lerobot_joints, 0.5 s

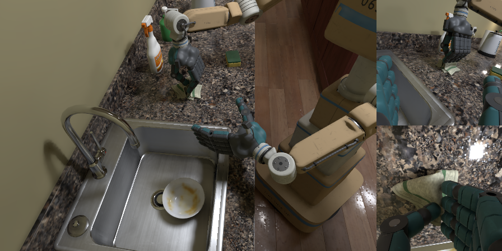R joints 28 39 73 -137 104 50, 535 -455 940, -3 11 -99, -63 77 10, 0, tips 0 -11 176, 43 14 182, 14 14 182, -14 14 182, -43 14 182. L joints 48 -4 24 92 -74 -6, 595 -168 989, 0 -99 -11, -97 -2 23, 156, tips 0 97 180, 43 -93 183, 14 -93 183, -14 -93 183, -43 -93 183. Torso joints 640. Camera 974 258 1650, -32 -56 -77, -81 58 -8
{"right_j1.pos": 28.0, "right_j2.pos": 38.8, "right_j3.pos": 72.7, "right_j4.pos": -136.7, "right_j5.pos": 104.4, "right_j6.pos": 49.7, "right_grip.pos": 0, "right_thumb_x.pos": 0.0, "right_thumb_y.pos": -10.7, "right_thumb_z.pos": 176.1, "right_index_x.pos": 42.7, "right_index_y.pos": 14.1, "right_index_z.pos": 182.2, "right_middle_x.pos": 14.2, "right_middle_y.pos": 14.2, "right_middle_z.pos": 182.2, "right_ring_x.pos": -14.2, "right_ring_y.pos": 14.2, "right_ring_z.pos": 182.2, "right_little_x.pos": -42.7, "right_little_y.pos": 14.1, "right_little_z.pos": 182.2, "left_j1.pos": 48.3, "left_j2.pos": -4.3, "left_j3.pos": 24.4, "left_j4.pos": 91.9, "left_j5.pos": -74.0, "left_j6.pos": -6.5, "left_grip.pos": 100, "left_thumb_x.pos": 0.0, "left_thumb_y.pos": 96.6, "left_thumb_z.pos": 180.2, "left_index_x.pos": 42.7, "left_index_y.pos": -93.4, "left_index_z.pos": 183.4, "left_middle_x.pos": 14.2, "left_middle_y.pos": -93.4, "left_middle_z.pos": 183.4, "left_ring_x.pos": -14.2, "left_ring_y.pos": -93.4, "left_ring_z.pos": 183.4, "left_little_x.pos": -42.7, "left_little_y.pos": -93.4, "left_little_z.pos": 183.4, "t1.pos": 640.2}

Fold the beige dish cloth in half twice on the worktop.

{"right_j1.pos": 27.5, "right_j2.pos": 38.4, "right_j3.pos": 72.8, "right_j4.pos": -137.4, "right_j5.pos": 103.9, "right_j6.pos": 49.1, "right_grip.pos": 0, "right_thumb_x.pos": 0.0, "right_thumb_y.pos": -0.2, "right_thumb_z.pos": 171.3, "right_index_x.pos": 42.7, "right_index_y.pos": 8.9, "right_index_z.pos": 180.1, "right_middle_x.pos": 14.2, "right_middle_y.pos": 8.9, "right_middle_z.pos": 180.1, "right_ring_x.pos": -14.2, "right_ring_y.pos": 8.9, "right_ring_z.pos": 180.1, "right_little_x.pos": -42.7, "right_little_y.pos": 8.9, "right_little_z.pos": 180.1, "left_j1.pos": 48.4, "left_j2.pos": -4.3, "left_j3.pos": 24.3, "left_j4.pos": 91.9, "left_j5.pos": -74.0, "left_j6.pos": -6.5, "left_grip.pos": 100, "left_thumb_x.pos": 0.0, "left_thumb_y.pos": 96.6, "left_thumb_z.pos": 180.2, "left_index_x.pos": 42.7, "left_index_y.pos": -93.4, "left_index_z.pos": 183.4, "left_middle_x.pos": 14.2, "left_middle_y.pos": -93.4, "left_middle_z.pos": 183.4, "left_ring_x.pos": -14.2, "left_ring_y.pos": -93.4, "left_ring_z.pos": 183.4, "left_little_x.pos": -42.7, "left_little_y.pos": -93.4, "left_little_z.pos": 183.4, "t1.pos": 640.2}
